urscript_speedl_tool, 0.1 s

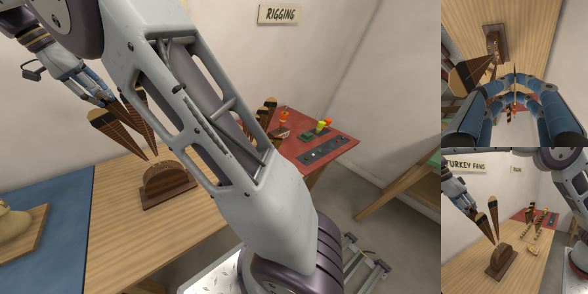R -357 184 440, 34 92 19, -44 -2 90, 0, tips 19 -4 145, 18 7 146, -18 5 145, -18 -6 145. Base. Camera 590, 0 65 76, 100 0 0

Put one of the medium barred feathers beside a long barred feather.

speedl(in_tool([0.167, -0.006, -0.061, -0.06, -0.24, -0.14]), a=5)
rq_move(255)
set_thumb([0.000, 0.000, 0.000])
set_index([0.000, 0.000, 0.000])
set_middle([0.000, 0.000, 0.000])
set_ring([0.000, 0.000, 0.000])
set_base([0.000, 0.000, 0.00])
